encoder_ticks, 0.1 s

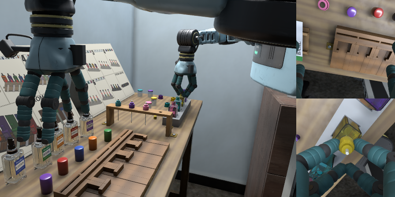R joints 44 87 -53 142 -99 86 31, 307 -277 87, 0 0 -100, -91 -41 0, 13, tips 19 -13 131, 19 16 131, -19 5 130, -19 -6 130. L joints 88 50 -81 83 -92 98 -57, 539 284 165, 0 0 -100, 0 -100 0, 112, tips 19 66 131, 19 -66 131, -19 -66 131, -19 66 131. Torso joints 640. Base. Camera 349 613 301, 11 -96 -27, -99 -13 4
2546,3035,1445,3668,924,3031,2401,13,19,-13,131,19,16,131,-19,5,130,-19,-6,130,3054,2611,1127,2994,1001,3159,1404,112,19,66,131,19,-66,131,-19,-66,131,-19,66,131,640,0,0,2048

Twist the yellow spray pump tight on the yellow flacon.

2544,3021,1449,3659,922,3039,2578,0,19,-1,126,19,-3,123,-19,-11,122,-19,10,121,3054,2612,1127,2994,1001,3159,1405,112,19,66,131,19,-66,131,-19,-66,131,-19,66,131,640,0,0,2048
